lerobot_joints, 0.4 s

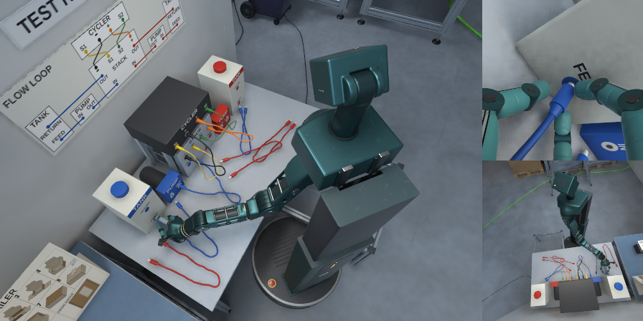R joints -82 20 72 2 -39 80, 254 581 860, 71 58 -40, 70 -54 46, 29, tips 0 -23 152, 19 11 152, -20 11 153. Torso joints 685. Base. Camera -275 332 2055, 49 -13 -86, -36 -93 -6
{"j1.pos": -81.6, "j2.pos": 19.9, "j3.pos": 72.0, "j4.pos": 2.5, "j5.pos": -38.8, "j6.pos": 79.9, "grip.pos": 20, "thumb_x.pos": 0.0, "thumb_y.pos": -23.1, "thumb_z.pos": 152.3, "index_x.pos": 19.5, "index_y.pos": 11.2, "index_z.pos": 152.2, "middle_x.pos": -19.9, "middle_y.pos": 11.5, "middle_z.pos": 152.8, "t1.pos": 684.6, "forward.pos": 0.0, "left.pos": 0.0, "turn_left.pos": 0.0}

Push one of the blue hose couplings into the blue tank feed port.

{"j1.pos": -81.6, "j2.pos": 19.8, "j3.pos": 72.4, "j4.pos": 2.5, "j5.pos": -39.0, "j6.pos": 79.9, "grip.pos": 14, "thumb_x.pos": 0.0, "thumb_y.pos": -18.1, "thumb_z.pos": 152.3, "index_x.pos": 15.5, "index_y.pos": 9.2, "index_z.pos": 152.2, "middle_x.pos": -14.9, "middle_y.pos": 8.5, "middle_z.pos": 152.8, "t1.pos": 684.6, "forward.pos": 0.1, "left.pos": 0.0, "turn_left.pos": 0.0}
